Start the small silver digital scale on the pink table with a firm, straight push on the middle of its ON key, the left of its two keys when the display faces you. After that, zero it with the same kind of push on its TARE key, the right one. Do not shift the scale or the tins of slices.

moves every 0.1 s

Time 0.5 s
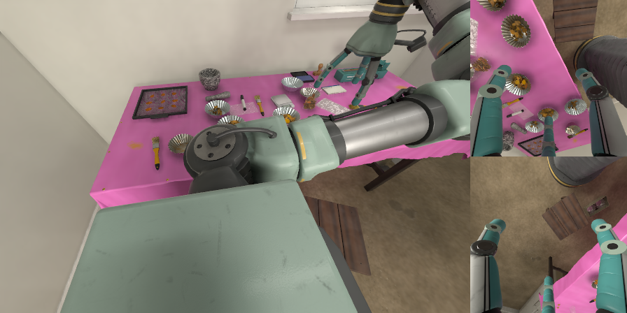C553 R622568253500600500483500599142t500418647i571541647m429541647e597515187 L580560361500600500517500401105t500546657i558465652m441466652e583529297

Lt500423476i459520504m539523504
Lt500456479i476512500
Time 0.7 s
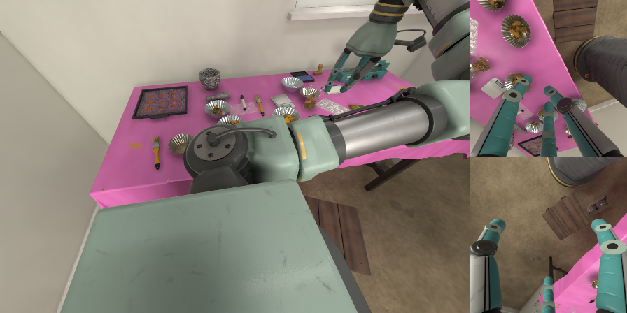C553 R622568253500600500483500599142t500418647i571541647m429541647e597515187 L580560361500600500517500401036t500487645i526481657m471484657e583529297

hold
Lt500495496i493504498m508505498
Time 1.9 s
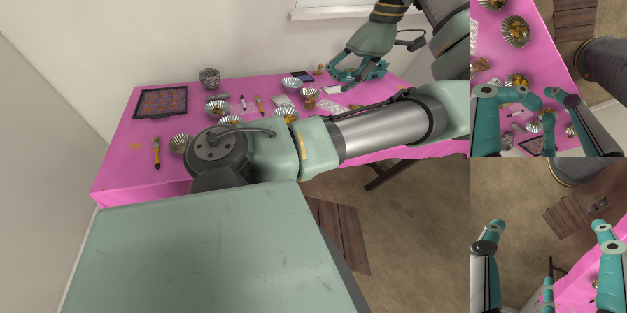C553 R622568253500600500483500599142t500418647i571541647m429541647e597515187 L580560361500600500517500401009t500500646i516491609m483491609e583529297

L491508528501511498500e495495523
L488513542501517497500e492495535
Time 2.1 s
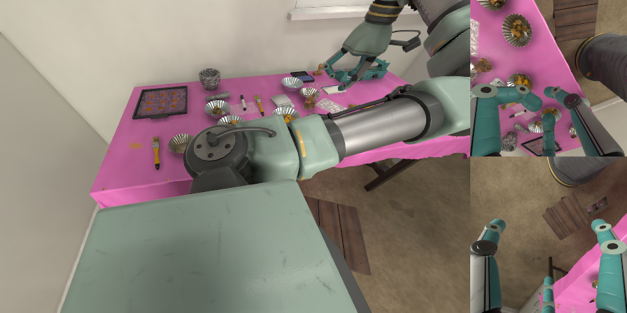C553 R622568253500600500483500599142t500418647i571541647m429541647e597515188 L579561364500600500513500401009t500500646i516491608m483491609e582528300

L485517554502522497500e489499547
L483521562503527496500
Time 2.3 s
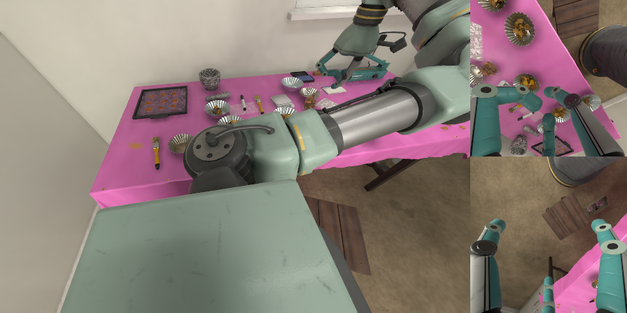C553 R622568253500600500483500599142t500418647i571541647m429541647e597515188 L577563372502600500502500400009t500500646i516491608m483491609e581527306

L481525566503530496500
L481528567504533496500
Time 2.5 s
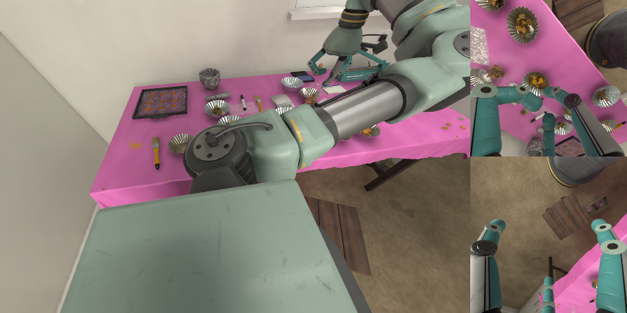C553 R622568253500600500483500599142t500418647i571541647m429541647e597515187 L575567382504600501486501401009t500500646i516491608m483491609e578528315

L481531566505534496500
L481533565505535496500
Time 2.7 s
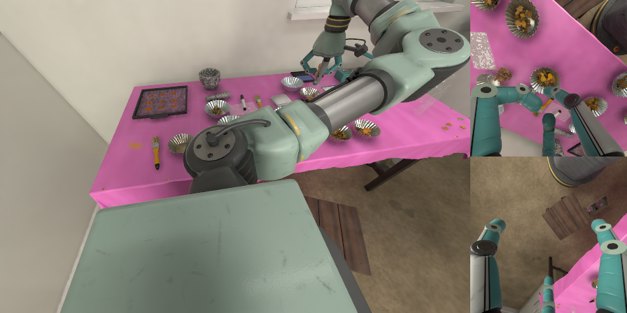C553 R622568253500600500483500599142t500418647i571541647m429541647e597515187 L572572393506600502469503405009t500500646i516491608m483491609e575530324

L481535564506535496500
L482538563506535496500
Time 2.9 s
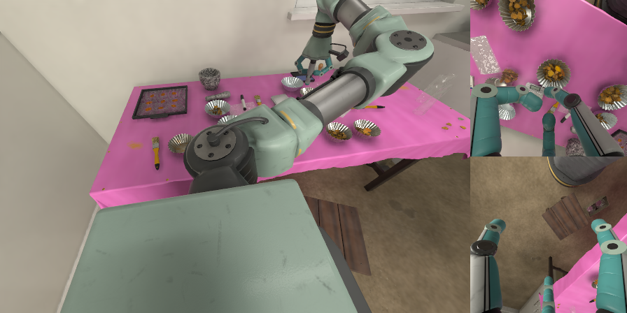C553 R622568253500600500483500599142t500418647i571541647m429541647e597515187 L570577403508600502452506413009t500500646i516491608m483491609e570533333

L482541561506534496500
L483545558507533496500
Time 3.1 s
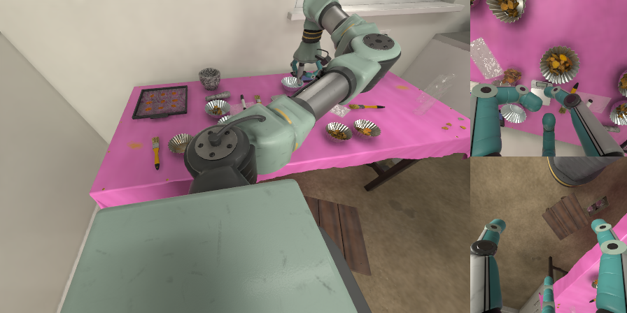C553 R622568253500600500483500599142t500418647i571541647m429541647e597515187 L567584413511599503437510423009t500500646i516491608m483491609e565536342

L485547551507530497500
L487547543506526497500
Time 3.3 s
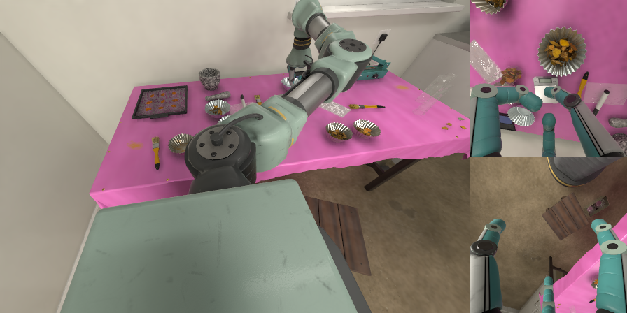C553 R622568253500600500483500599142t500418647i571541647m429541647e597515187 L565591422513599504425513436009t500500646i516491608m483491609e559541349

L490543532505519498500
L493539522503512498500
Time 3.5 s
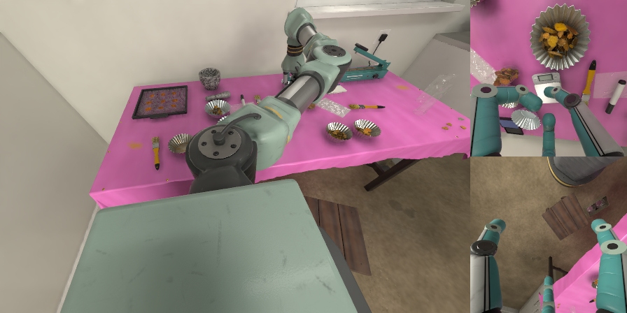C553 R622568253500600500483500599142t500418647i571541647m429541647e597515187 L563599428515599505418515446009t500500646i516491608m483491609e554545354

L495531512
L497523506501503499500
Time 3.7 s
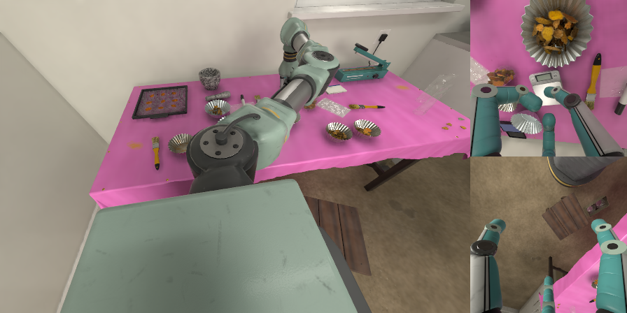C553 R622568253500600500483500599142t500418647i571541647m429541647e597515187 L563604431516599505415516450009t500500646i516491608m483491609e551549357

L498514502
L499507500
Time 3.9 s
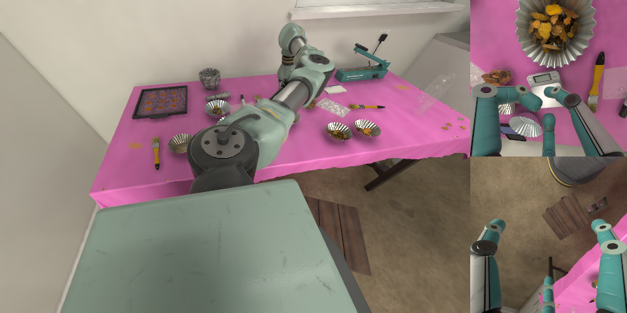C553 R622568253500600500483500599142t500418647i571541647m429541647e597515187 L562607431516599505415517451009t500500646i516491608m483491609e550551358

L499502498501500500500
hold
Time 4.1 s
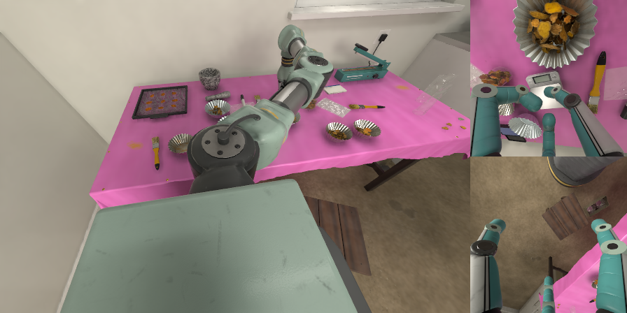C553 R622568253500600500483500599142t500418647i571541647m429541647e597515187 L562608432516598506415517451009t500500646i516491608m483491609e550552358

hold
hold
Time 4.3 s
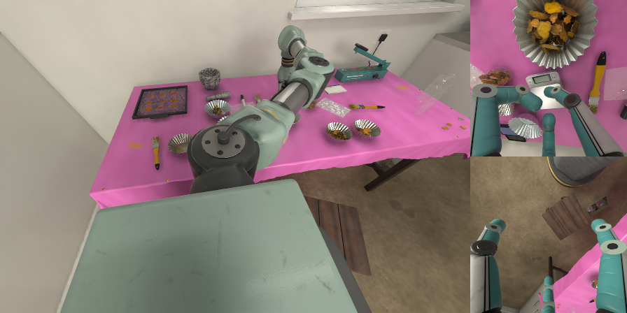C553 R622568253500600500483500599142t500418647i571541647m429541647e597515187 L562608432516598506415517451009t500500646i516491608m483491609e550552357

hold
L499498499
hold
L498504500
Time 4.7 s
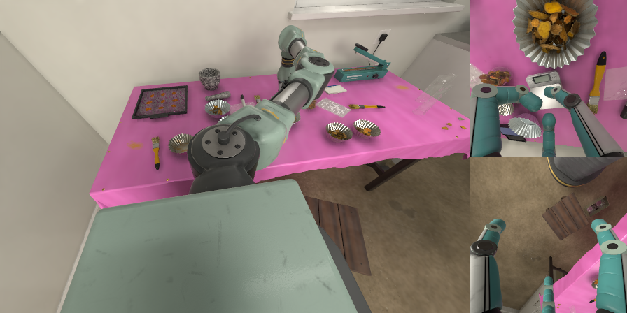C553 R622568253500600500483500599142t500418647i571541647m429541647e597515187 L562609432516598506415517451009t500500646i516491608m483491609e550552357

L497512502
L497522504
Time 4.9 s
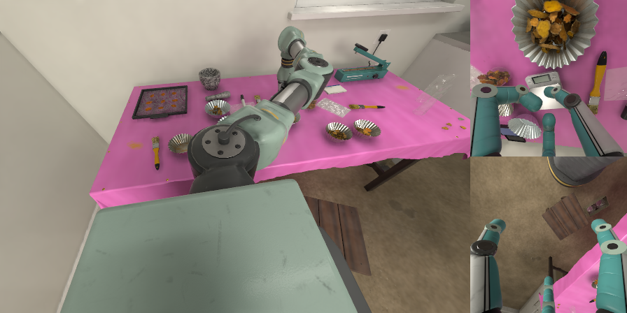C553 R622568253500600500483500599142t500418647i571541647m429541647e597515187 L562610432516599506415517451009t500500646i516491608m483491609e550553358

L497530506
L497532505
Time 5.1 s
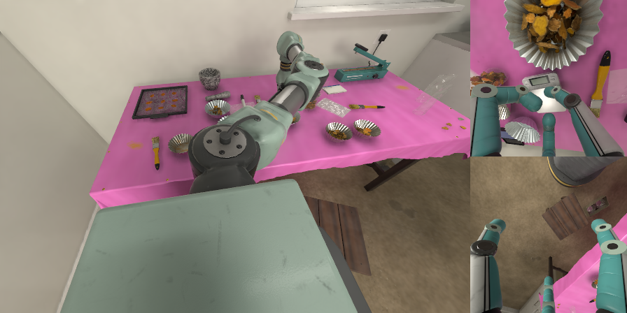C553 R622568253500600500483500599142t500418647i571541647m429541647e597515187 L562614433516599506415517451009t500500646i516491608m483491609e548555359

L497530502
L498524500
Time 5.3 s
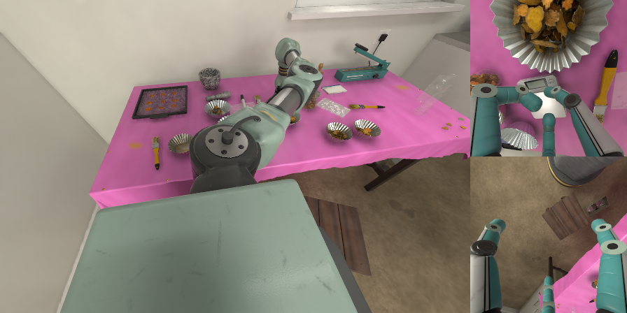C553 R622568253500600500483500599142t500418647i571541647m429541647e597515187 L562620434516599506415517451009t500500646i516491608m483491609e546559360

L499517498
L499512498
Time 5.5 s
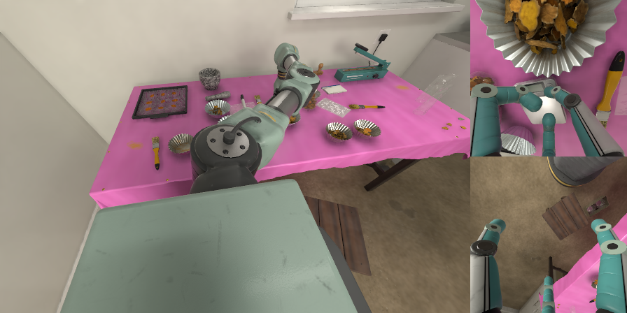C553 R622568253500600500483500599142t500418647i571541647m429541647e597515187 L562623434516599506415517451009t500500646i516491608m483491609e545561360

L499508498
L499506498
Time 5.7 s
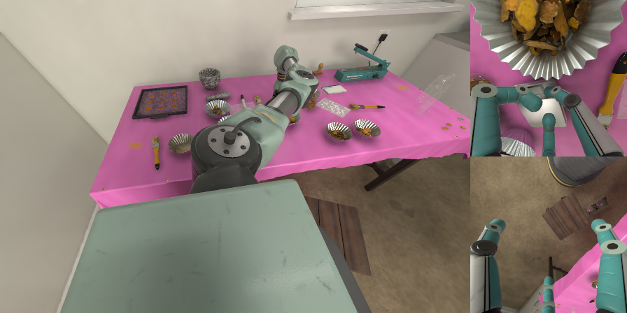C553 R622568253500600500483500599142t500418647i571541647m429541647e597515187 L562625434516598506415517451009t500500646i516491608m483491609e545562360

hold
L499501498
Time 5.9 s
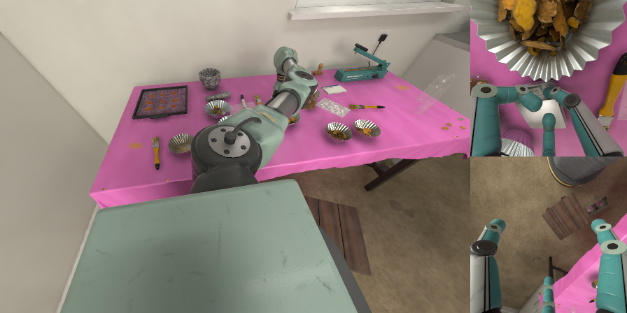C553 R622568253500600500483500599142t500418647i571541647m429541647e597515187 L562626434516598506415517451010t500498645i516491608m483491609e545562361

Lt500503502
hold
R499499499 Lt500504503
hold
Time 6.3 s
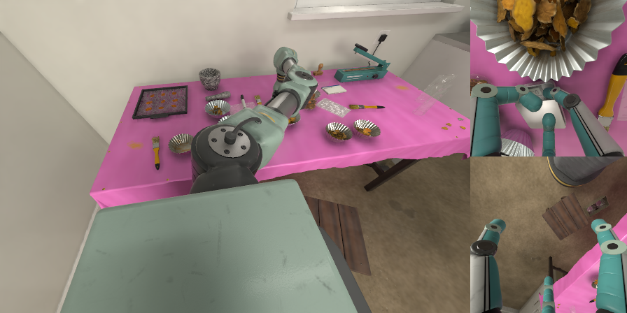C553 R622568253500600500483500599142t500418647i571541647m429541647e597515187 L562626434516598506415517451011t500498645i516491608m483491609e545562361

L500496499t500505503
L500489499
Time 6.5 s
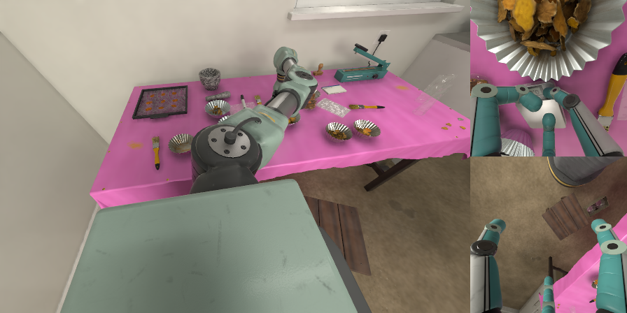C553 R622568253500600500483500599142t500418647i571541647m429541647e597515187 L562625434516598506415517451010t500498646i516491608m483491609e545562361

L502480499501502500500t500506503
L506473500503504499500
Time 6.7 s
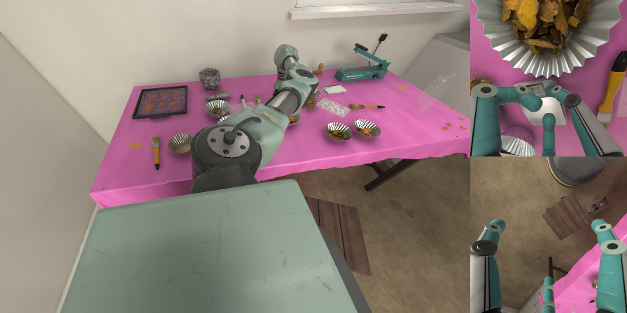C553 R622568253500600500483500599142t500418647i571541647m429541647e597515187 L562623434516598506414517452011t500503648i516491608m483491609e545561360

L512472501506508499500t500500501
L517476502508510498500t500497499
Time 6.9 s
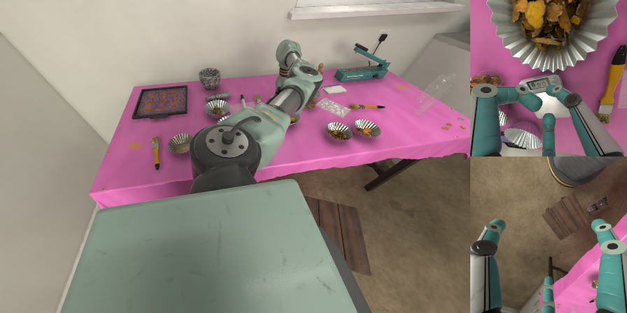C553 R622568253500600500483500599142t500418647i571541647m429541647e597515187 L564619435517598509413519456011t500503649i516491608m483491609e547559359

L521484503510513498500t500497498
L523491504511514498500
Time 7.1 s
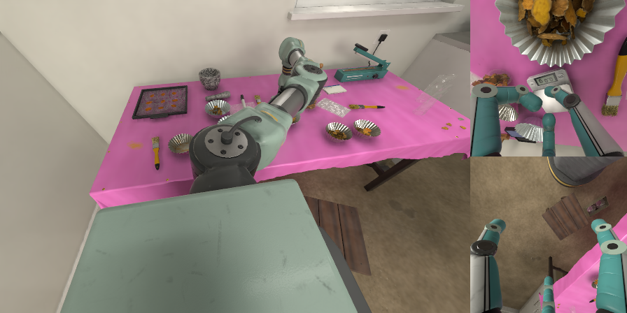C553 R622568253500600500483500599142t500418647i571541647m429541647e597515187 L568616436519597512410523463009t500500647i516491608m483491609e549557358

L524497505512515499500
L524500505512514499500
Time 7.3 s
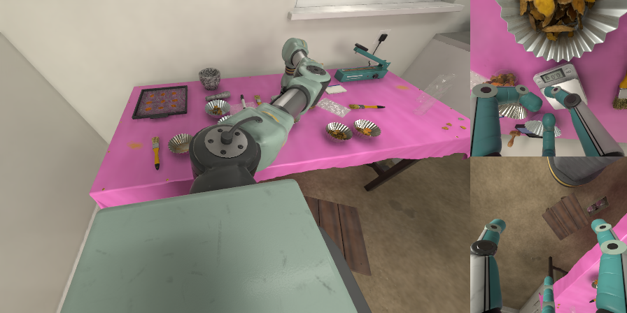C553 R622568253500600500483500599142t500418647i571541647m429541647e597515187 L571616437521596517407525472009t500500647i516491608m483491609e550557357

L522502504511513500500
L519503503510511500500
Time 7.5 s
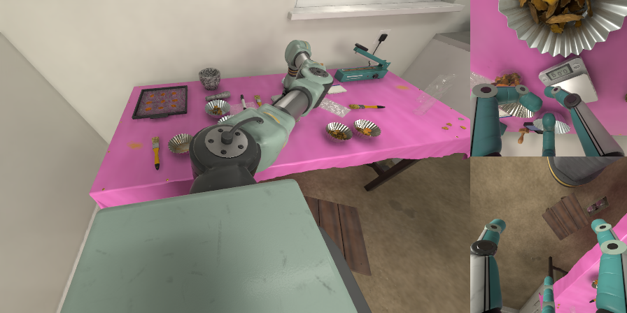C553 R622568253500600500483500599142t500418647i571541647m429541647e597515187 L575617438522595521406526480009t500500647i516491608m483491609e552558356

L513502502507508500500
L508501500
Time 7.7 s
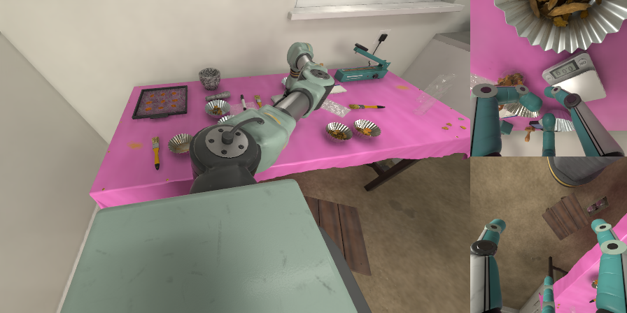C553 R622568253500600500483500599142t500418647i571541647m429541647e597515187 L577618439523594524405527485009t500500647i516491608m483491609e553559355

L503499499502502499500
hold
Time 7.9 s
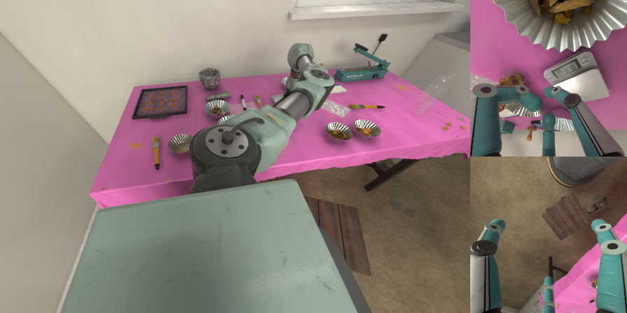C553 R622568253500600500483500599142t500418647i571541647m429541647e597515187 L578618439524594524405527486009t500500647i516491608m483491609e553559355

hold
hold
hold
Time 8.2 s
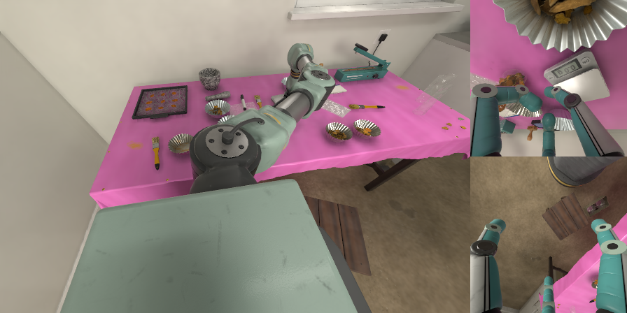C553 R622568253500600500483500599142t500418647i571541647m429541647e597515187 L578618439524594524405528486009t500500647i516491608m483491609e553559354

hold
L498497498
L498496497
L497496497
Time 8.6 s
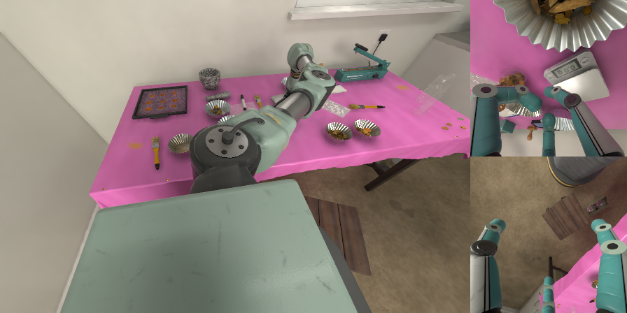C553 R622568253500600500483500599142t500418647i571541647m429541647e597515187 L578617439524594524405528486009t500500647i516491608m483491609e553559354

L498496497
hold
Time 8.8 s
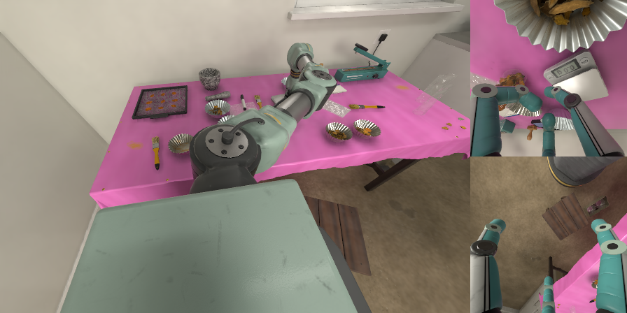C553 R622568253500600500483500599142t500418647i571541647m429541647e597515187 L578617438524594524405528486009t500500647i516491608m483491609e554559354

hold
hold
L499505499
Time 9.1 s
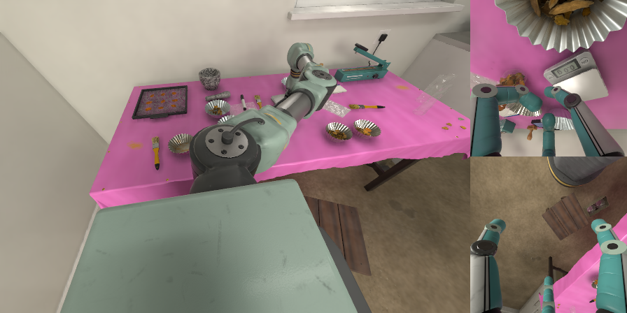C553 R622568253500600500483500599142t500418647i571541647m429541647e597515187 L578617438524594524405528486009t500500647i516491608m483491609e554559354

L499511499
L499517499
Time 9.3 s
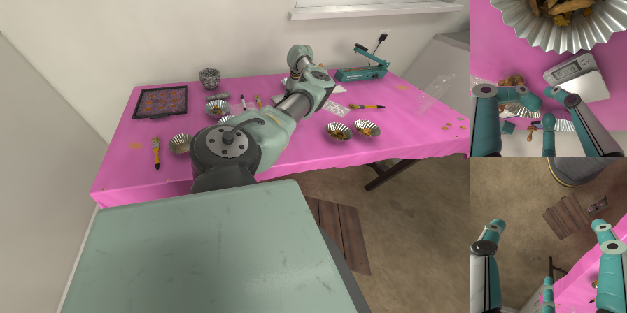C553 R622568253500600500483500599142t500418647i571541647m429541647e597515187 L578619439524594524405528486009t500500647i516491608m483491609e553560354

L499517499
L499515499
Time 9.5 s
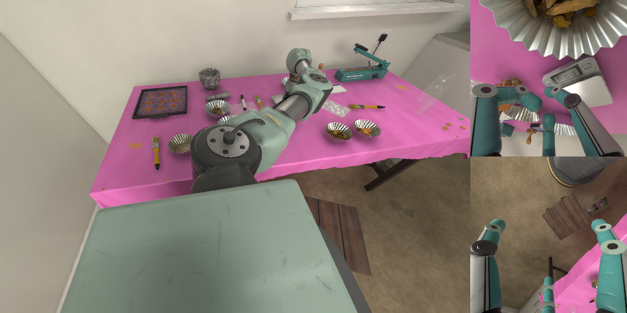C553 R622568253500600500483500599142t500418647i571541647m429541647e597515187 L578622439524594524405528486009t500500647i516491608m483491609e553561354

L499511499
L499509498
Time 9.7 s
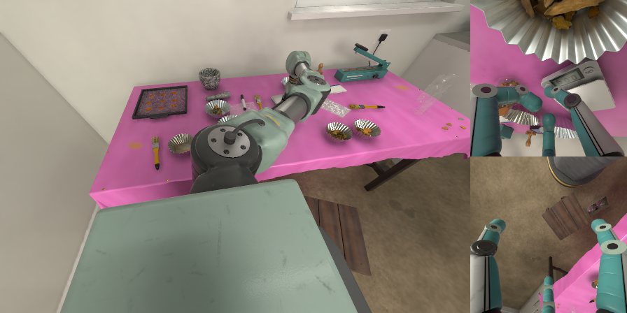C553 R622568253500600500483500599142t500418647i571541647m429541647e597515187 L578625439524594524405528486009t500500647i516491608m483491609e552563355

L498507498
hold
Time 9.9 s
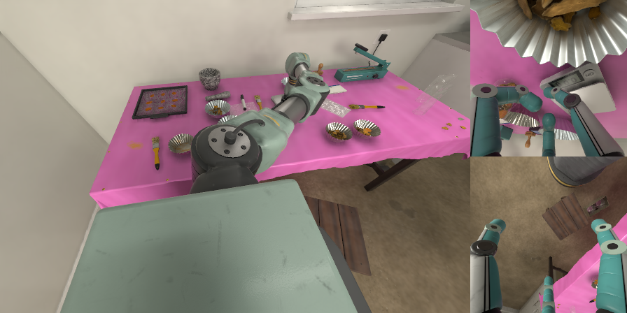C553 R622568253500600500483500599142t500418647i571541647m429541647e597515187 L578626439524594524405528486010t500498645i516491608m483491609e552564355

L499502498
hold
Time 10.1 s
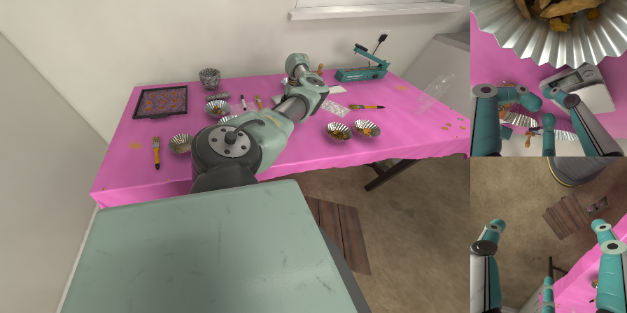C553 R622568253500600500483500599142t500418647i571541647m429541647e597515187 L578626439524594525405528486011t500497645i516491608m483491609e552564355

Lt500503503
Lt500504503
Lt500505503
L501499498t500506504
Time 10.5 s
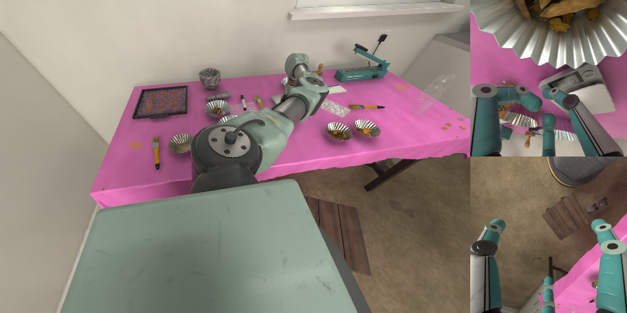C553 R622568253500600500483500599142t500418647i571541647m429541647e597515187 L578626439524594525405528486011t500497645i516491608m483491609e552564355

L500492498t500507504
L500482498t500507504
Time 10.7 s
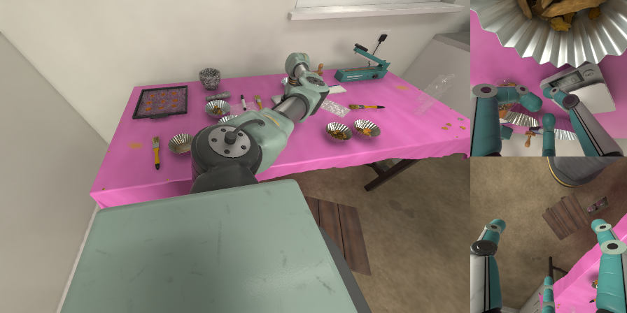C553 R622568253500600500483500599142t500418647i571541647m429541647e597515187 L578625439524594524405528486010t500499647i516491608m483491609e552564355

L500469498t500507503
L499456497
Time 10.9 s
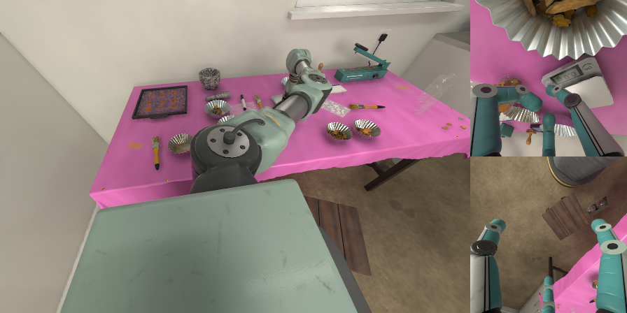C553 R622568253500600500483500599142t500418647i571541647m429541647e597515187 L578621439524594524405528486012t500504649i516491608m483491609e552562355

L496445493t500498499
L493439488t500496498
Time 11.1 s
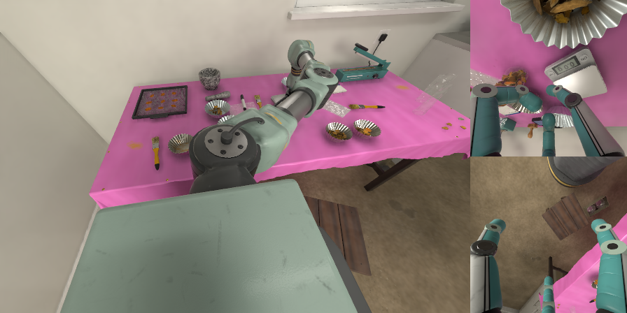C553 R622568253500600500483500599142t500418647i571541647m429541647e597515187 L577613438524594524405528486011t500503648i516491608m483491609e554557354

L489437480
L486439473
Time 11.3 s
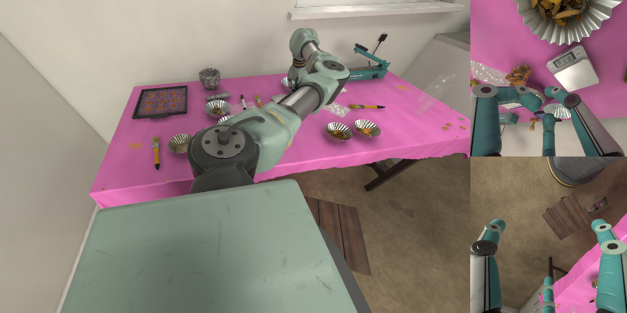C553 R622568253500600500483500599142t500418647i571541647m429541647e597515187 L576603435524594525405528486010t500501647i516491608m483491609e557552351

L483445468
L482452466
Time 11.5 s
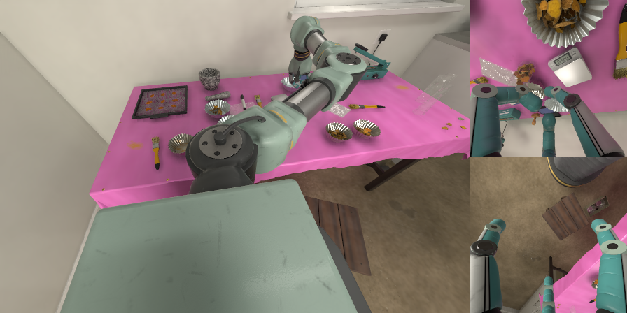C553 R622568253500600500483500599142t500418647i571541647m429541647e597515187 L574595431524594525405528486009t500500647i516491608m483491609e562546347

L483463469
L486473475
